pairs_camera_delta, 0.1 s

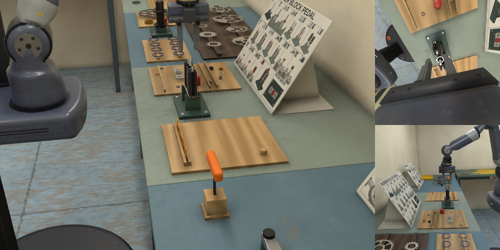R 3 -225 1311, 2 88 47, 99 -8 11, 32. Base. Camera 1456, -2 -88 -47

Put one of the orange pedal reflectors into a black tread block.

position x=-1 y=+0 z=-10 rotation rx=+0.0 ry=+3.9 rz=+2.1 | base forward=+0 left=+0 turn_left=+0.0
